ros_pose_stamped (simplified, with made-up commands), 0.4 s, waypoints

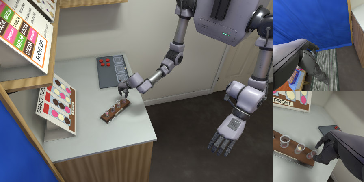R 436 -350 89, 0 0 -100, 0 -100 0, 12, tips 15 28 125, 22 65 126, 5 44 74, -11 40 66, -27 38 59. L 457 313 314, 0 0 -100, -100 0 0, 96, tips 15 12 123, 26 -105 124, 5 -106 125, -16 -106 122, -40 -102 103. Base. Camera 1023 394 1040, -50 -52 -70, -72 69 0
right_pose: {position: {x: 0.4360, y: -0.3499, z: 0.0885}, orientation: {x: -1.000, y: 0.000, z: 0.000, w: 0.000}}
right_gripper: {position: 0.0116}
right_thumb: {thumb_x: 0.0147, thumb_y: 0.0277, thumb_z: 0.1248}
right_index: {index_x: 0.0221, index_y: 0.0652, index_z: 0.1261}
right_middle: {middle_x: 0.0050, middle_y: 0.0435, middle_z: 0.0741}
right_ring: {ring_x: -0.0113, ring_y: 0.0400, ring_z: 0.0659}
right_little: {little_x: -0.0271, little_y: 0.0377, little_z: 0.0592}
left_pose: {position: {x: 0.4569, y: 0.3126, z: 0.3138}, orientation: {x: -0.707, y: 0.707, z: 0.000, w: 0.000}}
left_gripper: {position: 0.0960}
left_thumb: {thumb_x: 0.0150, thumb_y: 0.0120, thumb_z: 0.1231}
left_index: {index_x: 0.0259, index_y: -0.1054, index_z: 0.1244}
left_middle: {middle_x: 0.0050, middle_y: -0.1062, middle_z: 0.1253}
left_ring: {ring_x: -0.0161, ring_y: -0.1063, ring_z: 0.1217}
left_little: {little_x: -0.0397, little_y: -0.1020, little_z: 0.1032}
base: {forward: 0.0000, left: 0.0000, turn_left: 0.000}

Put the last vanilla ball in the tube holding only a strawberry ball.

right_pose: {position: {x: 0.3329, y: -0.4606, z: 0.0868}, orientation: {x: -0.989, y: 0.138, z: -0.048, w: 0.011}}
right_gripper: {position: 0.0115}
right_thumb: {thumb_x: 0.0146, thumb_y: 0.0279, thumb_z: 0.1248}
right_index: {index_x: 0.0217, index_y: 0.0652, index_z: 0.1261}
right_middle: {middle_x: 0.0050, middle_y: 0.0435, middle_z: 0.0743}
right_ring: {ring_x: -0.0115, ring_y: 0.0400, ring_z: 0.0656}
right_little: {little_x: -0.0271, little_y: 0.0377, little_z: 0.0593}
left_pose: {position: {x: 0.4569, y: 0.3127, z: 0.3138}, orientation: {x: -0.707, y: 0.707, z: 0.000, w: 0.000}}
base: {forward: 0.0000, left: -0.0001, turn_left: 0.000}
